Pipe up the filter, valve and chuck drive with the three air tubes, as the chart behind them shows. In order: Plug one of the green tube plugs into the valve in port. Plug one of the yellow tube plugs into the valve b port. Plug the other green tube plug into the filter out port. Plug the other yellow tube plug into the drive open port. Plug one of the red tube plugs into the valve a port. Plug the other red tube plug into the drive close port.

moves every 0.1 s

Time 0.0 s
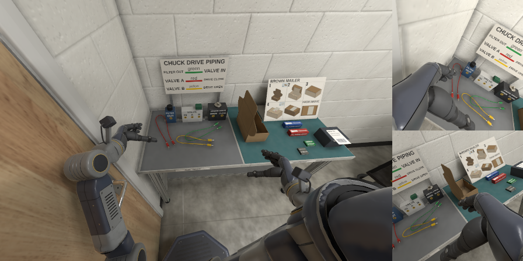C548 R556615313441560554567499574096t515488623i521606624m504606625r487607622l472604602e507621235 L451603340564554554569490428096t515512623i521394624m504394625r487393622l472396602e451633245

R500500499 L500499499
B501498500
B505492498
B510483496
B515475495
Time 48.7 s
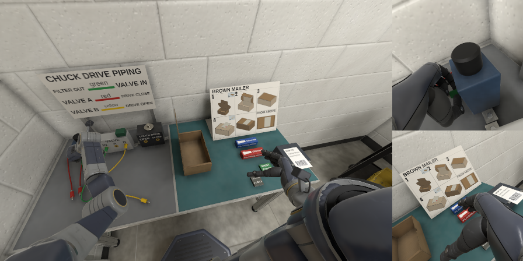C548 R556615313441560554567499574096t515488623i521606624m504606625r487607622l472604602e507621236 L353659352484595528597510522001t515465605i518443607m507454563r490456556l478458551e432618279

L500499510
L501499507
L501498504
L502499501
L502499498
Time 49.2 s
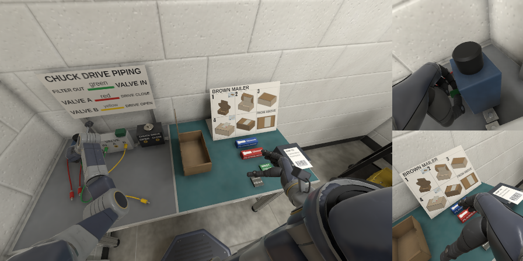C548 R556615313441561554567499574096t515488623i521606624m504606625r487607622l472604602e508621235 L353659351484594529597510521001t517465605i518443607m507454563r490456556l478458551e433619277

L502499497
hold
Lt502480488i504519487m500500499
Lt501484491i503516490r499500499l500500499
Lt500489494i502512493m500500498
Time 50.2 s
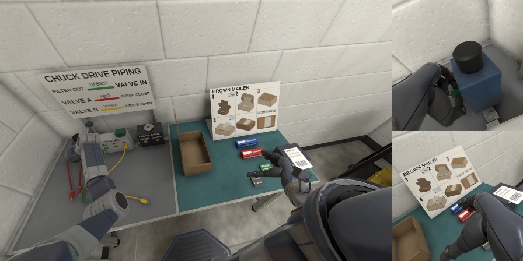C548 R556615313441560554567499574096t515488623i521606624m504606625r487607622l472604602e508621235 L354659350484595528597510521006t518468606i518440608m507454563r490457556l478458551e433619276

L500498500t500508500i499492499m500501503r500501502l500500501
L501490496i499491499m500502507r500504504l501502505
L502477489t499504500i499494500m500502507r499501505l501502503
L502475485500505500500i500498500m500501507r499501503l501502505
L500482484500513499500m500500505r500500502l500500503
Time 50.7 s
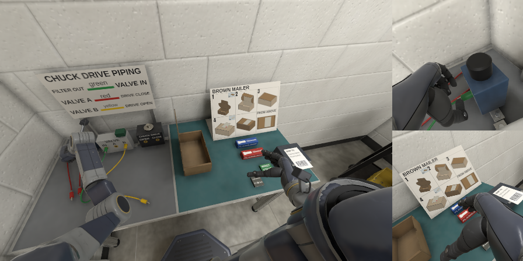C548 R556615313441560554567499574096t515488623i521606624m504606625r487607622l472604602e507621235 L354651346486595529598510515016t517475606i517431607m507457571r490459561l478460556e435621274

L497490483500517498500r500499503
L496494482500518498500r500499503l500500502
L497496482500519499500r500500503
L497498481500519499500
L496499481500519499500l501500501
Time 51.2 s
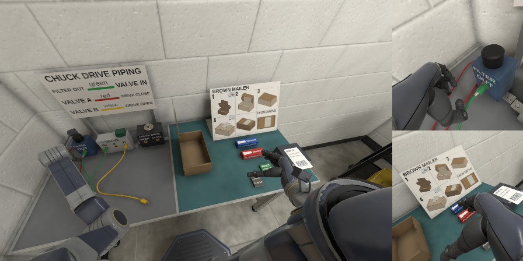C548 R556615313441560554567499574096t515488623i521606624m504606625r487607622l472604602e508621235 L353649337500595532598507480016t517475606i517431607m507457574r490459565l478460558e434626264

L496500482500519498500r500501501
L496501482500519498500
L497502482500519499500r500501501l500501501
L498504483499519499500r500500501
L497504483499519499500
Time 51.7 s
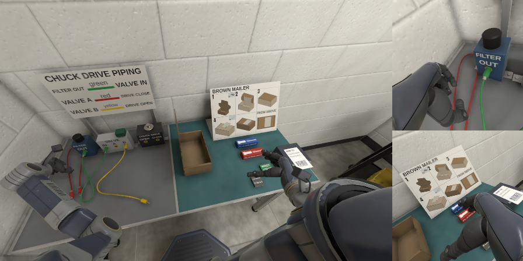C548 R556615313441560554567499574096t515488623i521606624m504606625r487607622l472604602e508621235 L351650327513595528584504447016t517475606i517431607m507457574r490460566l478461560e429628260

L497505484499519499500
L498508484499519499500m500500501
L499510486499519499500
L499511488499519499500
L500513491499519499500
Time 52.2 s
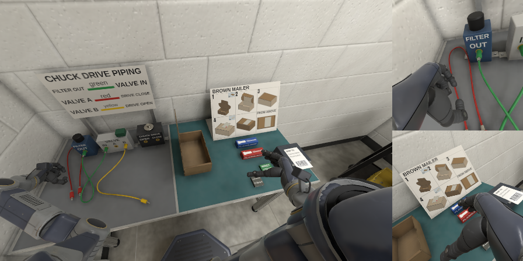C548 R556615313441560554567499574096t515488623i521606624m504606625r487607622l472604602e508621235 L350656320524595520560502420016t517475606i517431607m507457574r490460566l478461560e422626259

L501515493499519499500
L501511495499514499500
L501504498499506500500
hold
hold
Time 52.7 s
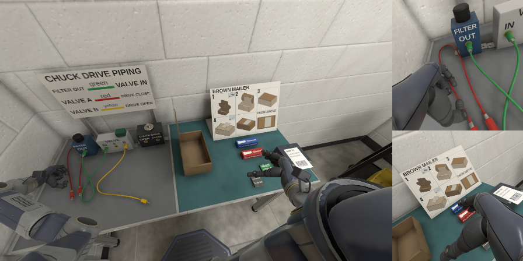C548 R556615313441561554567499574096t515488623i521606624m504606625r487607622l472604602e508621235 L350660318528595514546500411016t517475606i517431607m507457575r490460566l478461560e416623259

L502500499
L505506501
L508512504
L508515504
L507516503
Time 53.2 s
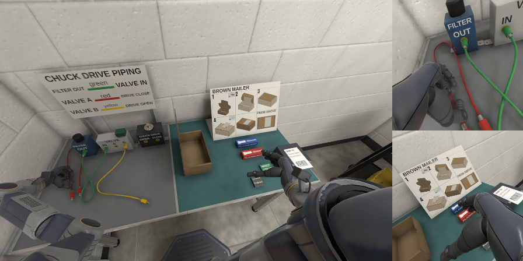C548 R556615313441561554567499574096t515488623i521606624m504606625r487607622l472604602e508621235 L353666320528595514546500411016t517475606i517431607m507457575r490460566l478461560e418624258

L505514501
L501509499
L495504495
L489501492
L486500490
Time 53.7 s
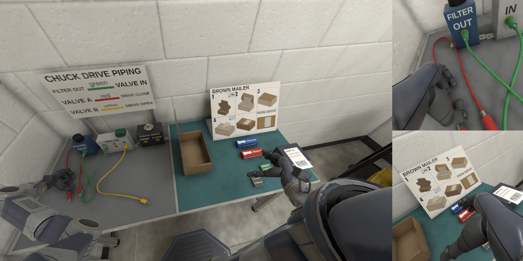C548 R556615313441560554567499574096t515488623i521606624m504606625r487607622l472604602e508621235 L350669318528595514546500411016t517475606i517431607m507457575r490460566l478461560e417624258

L486500489t500499500
L486499489
L488498490t500500501
L494493495
L501486500
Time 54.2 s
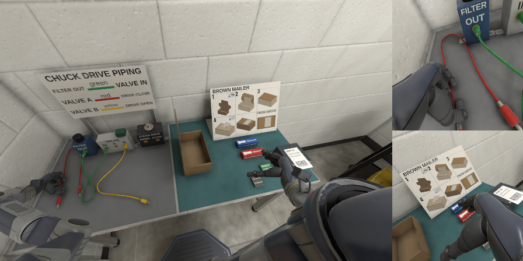C548 R556615313441561554567499574096t515488623i521606624m504606625r487607622l472604602e508621235 L344668314528595514546500411015t517474607i517431607m507457575r490460566l478461560e413622258

L505477502
L506471501e503499506
L507470494
L509471487
L513475487
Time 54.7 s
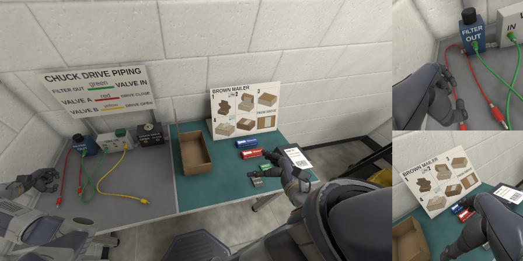C548 R556615313441561554567499574096t515488623i521606624m504606625r487607622l472604602e508621235 L348653311527595514546500411015t517474607i517431607m507457575r490460566l478461560e415623259

L518478492500501500500
L531485494500505499500
L543492494501510498500
L549497493501512498500
L550499493501513498500
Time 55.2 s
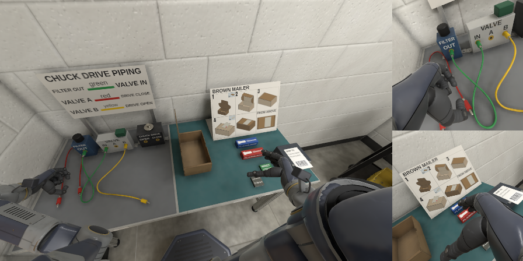C548 R556615313441561554567499574096t515488623i521606624m504606625r487607622l472604602e508621235 L368648307530595511534500406015t517474607i517431607m507457575r490460566l478461560e424628254

L551500493500514498500
L551501493500514498500
L551501493501513498500
L550501493501513498500
L551501492500513498500
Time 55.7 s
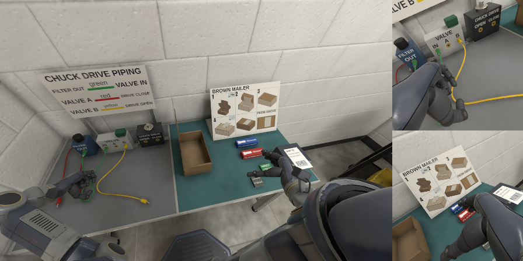C548 R556615313441561554567499574096t515488623i521606624m504606625r487607622l472604602e508621235 L396648303534594503509500400015t517474607i517431607m507457575r490460566l478461560e437633244

L551501493500513498500
L550500493500513498500
L550501493500513498500
L549504493500513498500
L547508493500513498500
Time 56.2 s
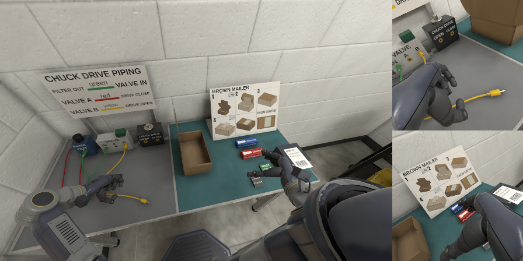C548 R556615313441560554567499574096t515488623i521606624m504606625r487607622l472604602e508621235 L423650299536593494484500401015t517474607i517431607m507457575r490460566l478461560e447635231

L541514494500512498500
L533518495500510498500
L524520496500508498500
L515519498500506499500
L507511499
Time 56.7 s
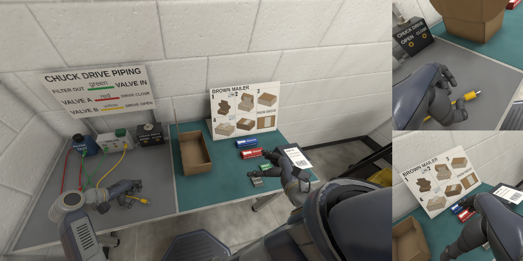C548 R556615313441560554567499574096t515488623i521606624m504606625r487607622l472604602e508621236 L437660297537592488468500405015t517474607i517431607m507457575r490460566l478461560e451634222

L502503499500501500500
hold
hold
L505507497500499500500
L510516496
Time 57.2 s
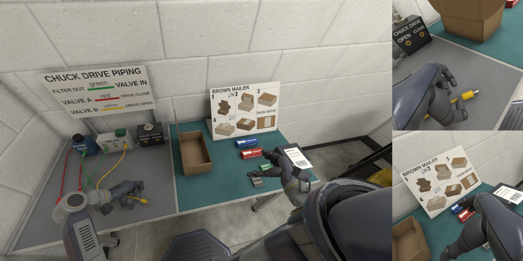C548 R556615313441561554567499574096t515488623i521606624m504606625r487607622l472604602e508621235 L439662297537592488469500405015t517474607i517431607m507457575r490460566l478461560e452634220

L511519496500499500500
L509518497
L505515498
L503510499
L501505499
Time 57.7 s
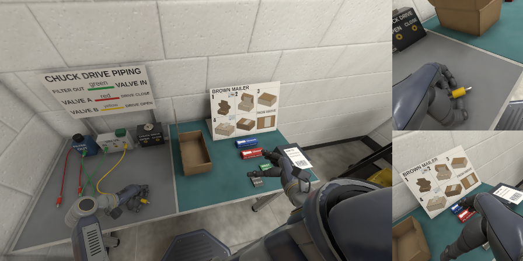C548 R556615313441560554567499574096t515488623i521606624m504606625r487607622l472604602e508621236 L442670296538592488469500405015t518474606i517431607m507457574r490460566l478461560e454633216

hold
hold
Lt499500501i500501501m499500500
Lt499496501i500504501
hold
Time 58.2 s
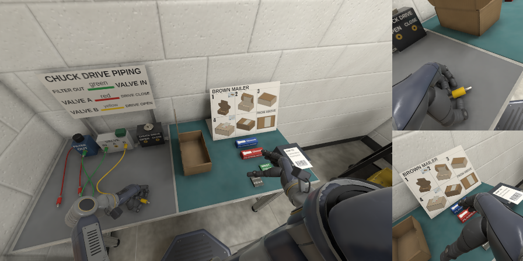C548 R556616313441560554567499574096t515488623i521606624m504606625r487607622l472604602e507621236 L441670296537592488469500405013t518473606i518433607m506457574r490460566l478461560e453633216

Li500505500
Lt499497500i500505500
Li500505500
Lt499498500i500505500
Lt499497501i500504501
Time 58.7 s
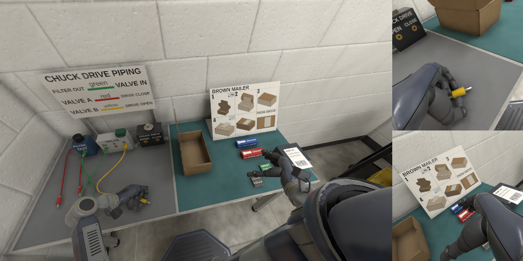C548 R556615313441560554567499574096t515488623i521606624m504606625r487607622l472604602e507621236 L442670296537592488469500405006t518470606i518439607m506457574r490460566l478461560e453633215

Li501504501
Lt500496501i501504501
Lt500499500i500501500
Lt500492496i501508495m501500498r500500498l501499498
Lt501485492i502514491m501500497r500500497l501500497
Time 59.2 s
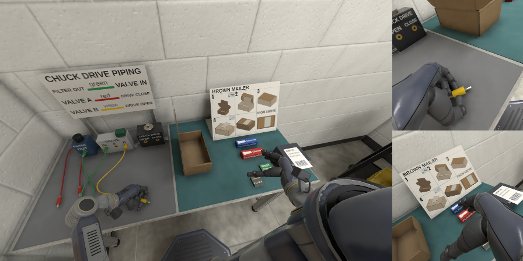C548 R556615313441560554567499574096t515488623i521606624m504606625r487607622l472604602e507621236 L442670296537592488469500405002t518467605i519442607m506457573r490460565l479461559e454633215

L500499499t502481490i504517489m500500497
L500489502t502483491i503516490m500500497r500500497l501500497
L500480505500497500500t502483491i502517490m500500497r500500497
L499478505500490500500t502487494i503513494m500500497l501500498
L499479504500484501500t501492497i502509496m500500497r500500497l500500498
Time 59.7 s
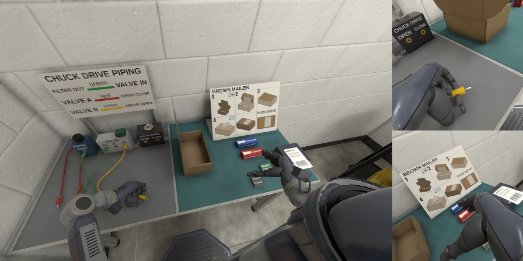C548 R556615313441561554567499574096t515488623i521606624m504606625r487607622l472604602e508621235 L441662298538592492479500402001t518466605i518442608m506457568r490460561l480461555e454633215

L499481505499482501500t501493497i502508496m500500497l500500498
L500483507499481501500i502509495m500500497r500499497l500500498
L499485509499481501500m500500497r500499497l500499498
L499486510499481501500
L498488511499481501500m500499498r499499498l500499499
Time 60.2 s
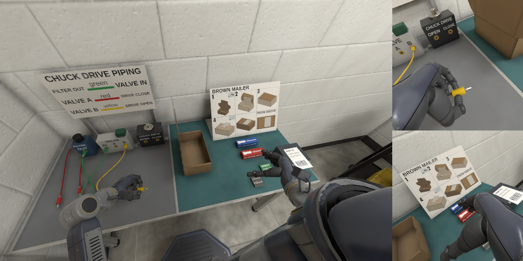C548 R556615313441560554567499574096t515488623i521606624m504606625r487607622l472604602e508621236 L440654304537593503516497401002t518466606i519442608m506457564r490459557l479460552e455631210

L498490513499481500500l500499499
L498491514499481500500
L498492515499481501500m500499499r500498499l500499499
L498494516499481501500
L498495516499481501500
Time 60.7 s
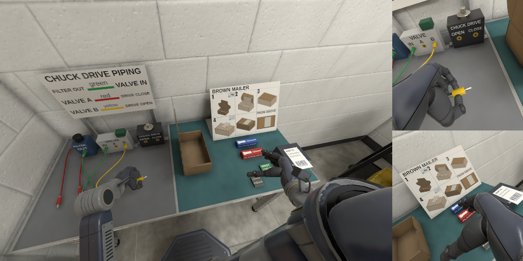C548 R556615313441560554567499574096t515488623i521606624m504606625r487607622l472604602e507621236 L439649313533593514549496413002t518466606i519442608m506455562r490457556l478458551e452632212

L499497516499481500500
L499498517499481500500
L498499517499481500500
L498500516499481500500
L498500516499480500500
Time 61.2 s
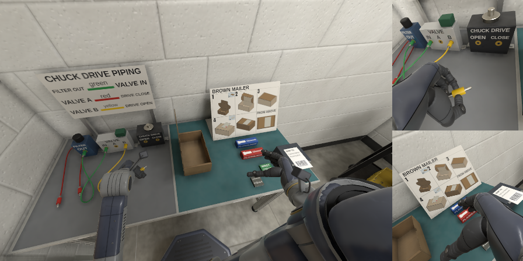C548 R556615313441560554567499574096t515488623i521606624m504606625r487607622l472604602e507621235 L438649322526594523577494437002t518466606i519442608m506455562r490457556l478458551e447634221

L498499517499480500500
L498499517499481500500
L498500517499481500500
L498501517499481499500
L498502516499481499500
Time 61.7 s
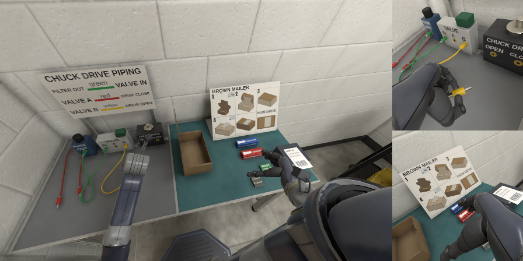C548 R556615313441560554567499574096t515488623i521606624m504606625r487607622l472604602e507621235 L436649333517594529595492469002t518466606i519442608m506455562r490457556l478458551e442635237

L499502516499481499500
L499502517499481499500
L498503517499481499500
L497504516499481499500
L498505516499482499500
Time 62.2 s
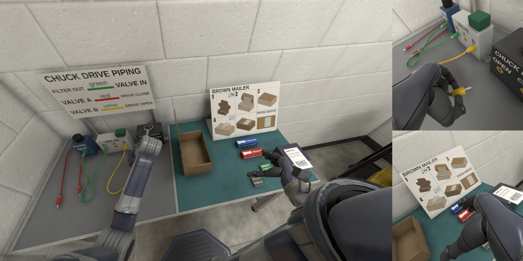C548 R556615313441560554567499574096t515488623i521606624m504606625r487607622l472604602e507621235 L435652342508594532599490505002t518466606i519442608m506455562r490457556l478458551e441631255

L498507518499484499500
L496510522499489500500
L496513524500494500500
L496514521t502492496
L497511515t502490495i502512493
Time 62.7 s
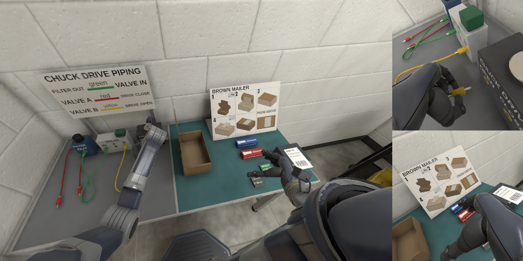C548 R556615313441560554567499574096t515488623i521606624m504606625r487607622l472604602e507621235 L433658354503595532597490520002t518466606i519442608m506455562r490457556l478458551e442625268

L499505507t502487494i502514492
hold
Lt502492497i501509495
hold
hold
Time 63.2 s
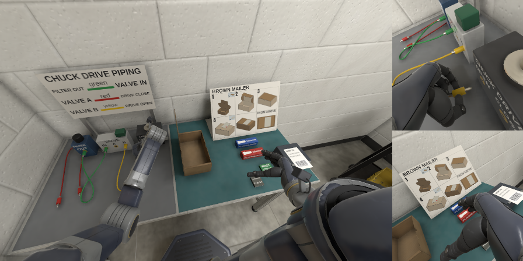C548 R556615313441560554567499574096t515488623i521606624m504606625r487607622l472604602e507621235 L433659355504595532598490519003t518466606i520442608m506455562r490457556l478458551e442625269

hold
L498499505502495500500
L497499511504492501500
L497499514503494501500
L497499514502497500500
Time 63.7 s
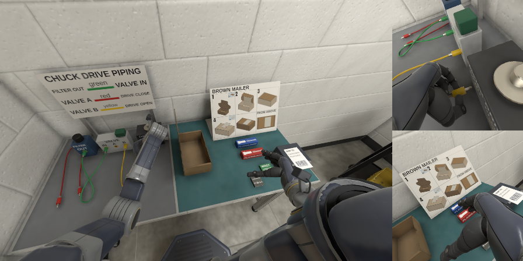C548 R556615313441560554567499574096t515488623i521606624m504606625r487607622l472604602e507621235 L431659361500593536596490527003t518466606i519442608m506455562r490457556l478458551e443622273

L498499511
L498499507500499500500
Lt502491495i501510494
Lt503489494i502512493
Lt503487493i502513492
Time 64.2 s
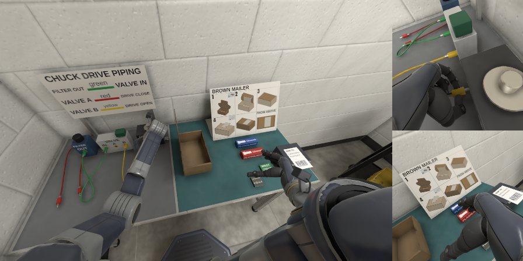C548 R556615313441560554567499574096t515488623i521606624m504606625r487607622l472604602e507621236 L430659363499593536595490529002t519466606i524443608m506455562r490457556l478458551e443620276

Lt503485492i501515490
Lt503483491i498517487
Lt504482490i502518487
Lt504484491i503516490
Lt504482490i504517489
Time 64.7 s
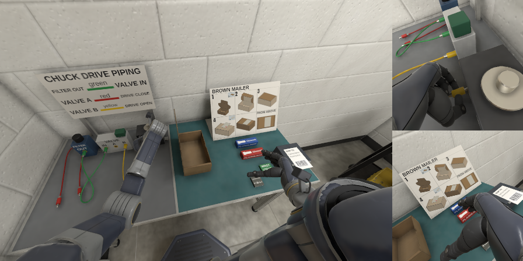C548 R556615313441560554567499574096t515488623i521606624m504606625r487607622l472604602e507621235 L430659364500593536595489528002t518466606i519443607m506455562r490457556l478458551e443620276

hold
L500499500t504479488i505520487
L501499502t504478487i505520486
L501498503
L500498504
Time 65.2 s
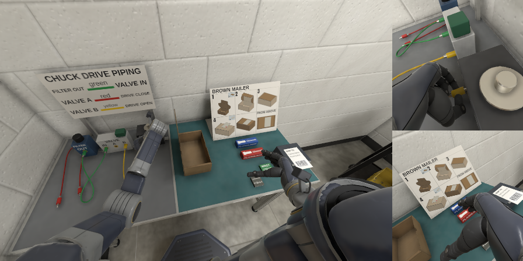C548 R556615313441560554567499574096t515488623i521606624m504606625r487607622l472604602e507621235 L431659364499593536595490528002t518466605i519443607m506455562r490457556l478458551e443619277

L500498505
L500498506
L500498508
L499497509
L499497510
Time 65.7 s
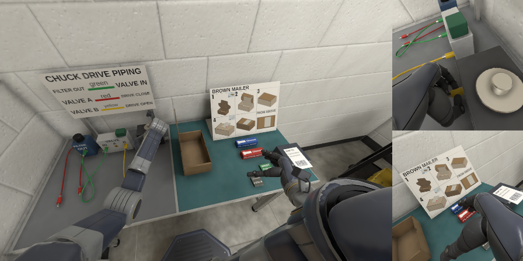C548 R556615313441560554567499574096t515488623i521606624m504606625r487607622l472604602e507621236 L430659366499593536595490529001t517465605i518443607m506455562r490457556l478458551e444618279

L499497511
L500497510
L500496509t504479487
L500496510
hold
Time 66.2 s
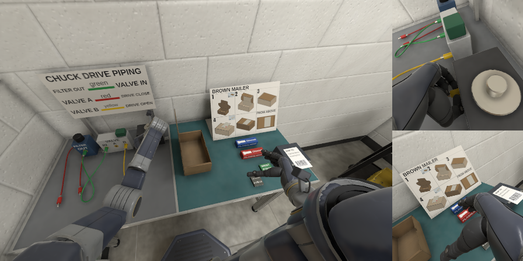C548 R556615313441560554567499574096t515488623i521606624m504606625r487607622l472604602e507621236 L430659367499593536595490529001t515465605i518442607m506455562r490457556l478458551e444617281

hold
L500498509
L501498507
L501498503
L502498500
L502498497
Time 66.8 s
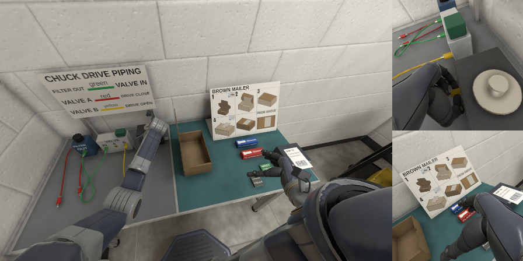C548 R556615313441561554567499574096t515488623i521606624m504606625r487607622l472604602e508621235 L430659366499593537595489529001t516465605i518442607m506455562r490457556l478458551e444618279

L502498496
hold
hold
hold
hold
Rm500499500
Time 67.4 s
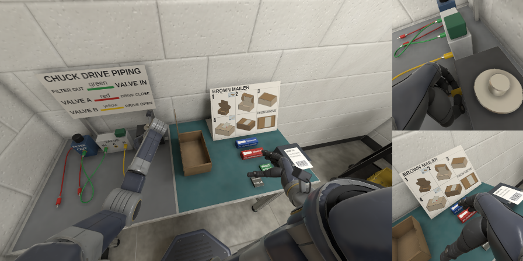C548 R556615313441561554567499574096t515488623i521606624m504606625r487607622l472604602e508621235 L430659365500593536595489528001t517465605i518442607m506455562r490457556l478458551e444619278

Ri498500500m500485500r500492501l500499501
Ri496500500m500453485r500462496l502480507
Ri495500500m501445465r502437471l505448498
Rm502457453r502446450l507437471
Ri498500500m502482464r502473451l505458452
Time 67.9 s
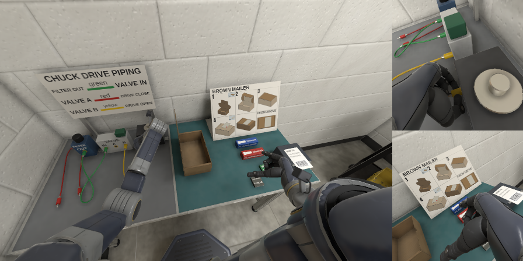C548 R556615312441561554567499574072t515488623i516604624m505546585r489541584l478543590e507621235 L430659365500593536595489528001t517465605i518442607m506455562r490457556l478458551e444619278

Rr501495472
Rm501499494l500500482
hold
R498502496498496501500t500508501i500492501r500500499l501500498 Lt501488494i502512494
R493505492495490502500t500512501i500489501 L502499498t499500500i500501500
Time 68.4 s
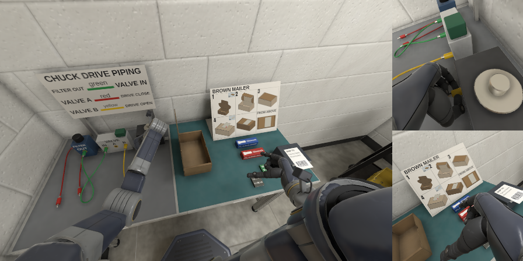C548 R555616312438561550563501577065t515492624i516600625m506544574r490540567l479539560e509622235 L431659365500593536595489528002t517465606i518442608m506455562r490457556l478458551e444619278

R490507489492486502500t500513501i500488501 L502499499t500502500i500499500
R489509488491485501500t500511497i499487491 Lt500503499i500498499
R489509489491484501500t500511491i500486486 L501499499t501504501i500498499
R488508489491484501500t501513483i501488483 Lt500507501i499493499m500501503r500501502l500501501
R488508488491484500500t500510485i501490490 L501491496i499492499m500501506r500503503l501503503
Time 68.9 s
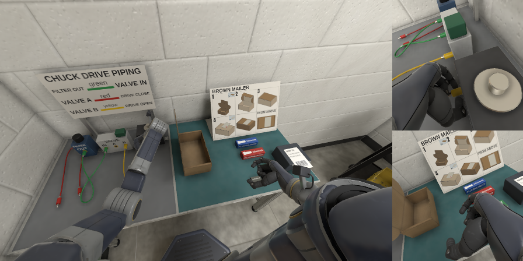C548 R548621305427565519539517591033t517513613i516578610m506544574r490540567l479539560e522629238 L431658365500593536595489528011t517472607i518435608m506455564r490458557l478459551e444618278

R488508488491484500500t500511490i501490496 L502479489t500504500m500500507r500502506l501502505
R489508489492486500500t501511496i501491499e520506501 L503476482501503500500i500498500m500500506r500501504
R490506491494488499500t501508499i501495500e520504493 L505482477502507499500m500500505r500500503l500500502
R491505492495490499500t500502500i500497500e522503488 L506487474502510498500m500501504r500500502l500500503
R492504493495491499500t500499500i500499500e523502487 L507490472502511498500m500501503r500500502
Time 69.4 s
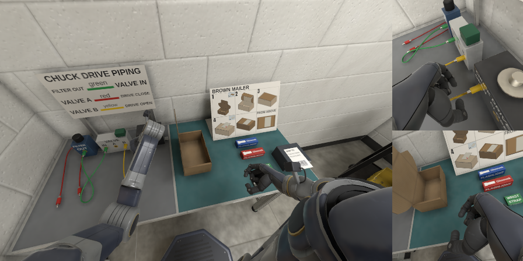C548 R542625299426567493517529594017t517524606i517568608m507544574r490540567l479539560e533632236 L433648355506592539598487517015t517474606i517432607m506456573r490460562l478461557e442624269

R492505493495491499500t500499500e523501488 L508494471502511498500r500500502l500500503
R491505493495490498500t500499500i500499500e523500490 L509497471503511498500r500500502
R491505493495490498500t500503499i501496498m500500499r500500498l500501499e523500492 L508498470503511498500r500500502
R490506492494489498500t500501500i500499500m499500500r500500499e525499492 L509498467502513497500r500500502
R489507491494488498500t501505499i501496499m500500498r500500498l500500499e527498493 L510499464502514497500
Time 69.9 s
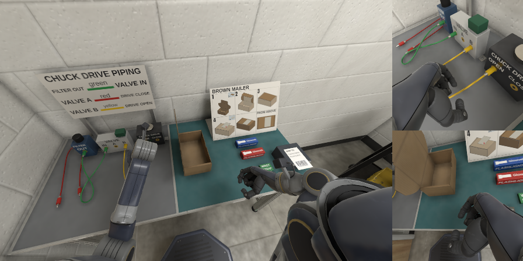C548 R537628295432567472500539592015t517525606i518566607m506544574r490540565l479540559e546632231 L439647338519590540598482493015t517474606i517432607m506457574r490460565l478461559e441633250

R487507490494487497500t500501501i499502501m500500501r500500501l500500501e529498496 L512499460503515497500
R486507488493485496500e531498500 L513499456503516496500
R485508488493484495500m500500501e531497503 L514499454503518495500
R485509488493484495500i500501500e530497506 L514499453502518495500
R483510486494486495500e533494502 L513498453502518495500
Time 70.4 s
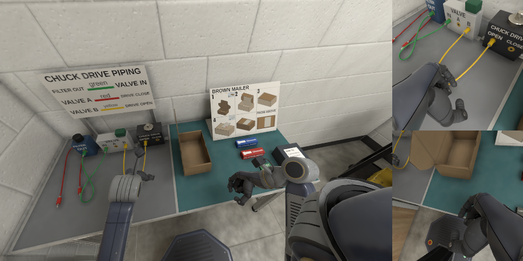C548 R530633288449567446478551583015t517526607i517568608m506544574r490540566l478539560e562630231 L447646313539585535589475461015t517474606i517432607m506457574r490460566l478461559e446634219

R479512482495489496500e539487493 L513498454502518495500
R476516477497492497500e546478483 L513499456501517495500
R473519472e542472475 L512499461501515495500
R472518470e532472474 L509499471501511497500
R474516473500501501500 L504499486500505499500
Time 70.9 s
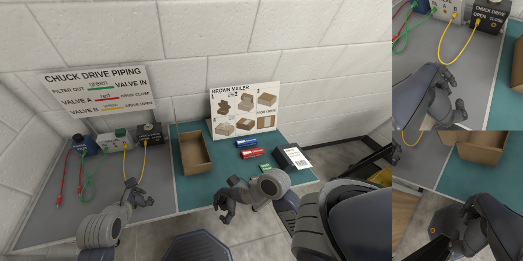C548 R517643275458566438472556578015t517526607i517568608m506544574r490540566l478539560e583619223 L453645294553581525574471439015t517474606i517432607m506457574r490460566l478461559e452623191

R480511481
R490505491
hold
hold
hold
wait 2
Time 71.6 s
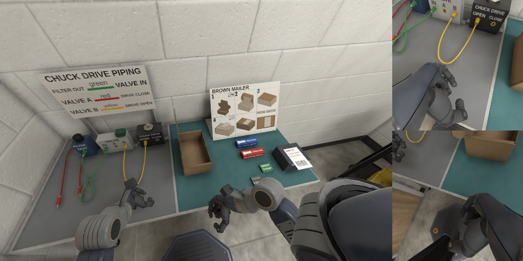C548 R513645271457566438473555579015t517526607i517568608m506544574r490540566l478539560e586615220 L453645294553581524574470439015t517474606i517432607m506457574r490460566l478461559e452622191

L499501500
hold
hold
L500500499
hold
hold
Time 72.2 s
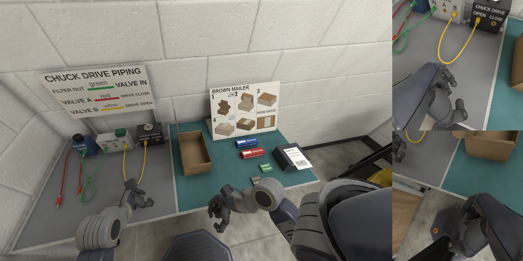C548 R513645271457566438473556579015t517526607i517568608m506544574r490540566l478539560e586615219 L453645294553581524574470439015t517474606i517432607m506457574r490460566l478461559e452622190

B501502505
B502505516
B504509528
L498500500500501499500 B505514539
B506518549
